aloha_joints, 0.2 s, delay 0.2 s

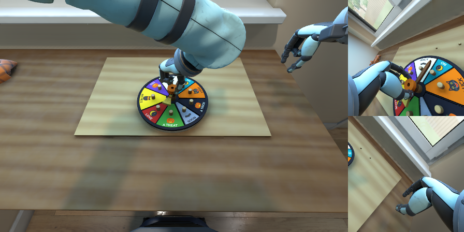R joints 137 95 -104 116 -117 73 -147, 579 -293 923, 0 1 -100, 100 0 0, 14, tips 13 21 105, 13 58 106, 5 37 62. L joints 149 24 -118 89 137 -99 165, 562 4 855, 0 0 -100, -58 -81 0, 12, tips 6 -21 104, 20 -54 105, 6 -38 59. Torso joints 83. Base. Head 0 35. Camera 268 -2 1155, 54 0 -84, 0 -100 0
[2.607, 0.422, -2.059, 1.549, 2.385, -1.725, 2.877, 0.15, 0.006, -0.021, 0.104, 0.020, -0.054, 0.105, 0.006, -0.038, 0.059, 2.394, 1.663, -1.813, 2.028, -2.048, 1.272, -2.574, 0.17, 0.013, 0.021, 0.105, 0.013, 0.058, 0.106, 0.005, 0.037, 0.062, 0.083, 0.000, 0.000, 0.000, 0.001, 0.619]

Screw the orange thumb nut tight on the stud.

[2.607, 0.423, -2.059, 1.550, 2.384, -1.725, 2.876, 0.12, -0.001, -0.023, 0.104, 0.026, -0.054, 0.105, 0.006, -0.038, 0.058, 2.394, 1.663, -1.813, 2.028, -2.048, 1.272, -2.574, 0.17, 0.013, 0.021, 0.105, 0.013, 0.058, 0.106, 0.005, 0.037, 0.061, 0.083, 0.000, 0.000, 0.000, 0.002, 0.620]
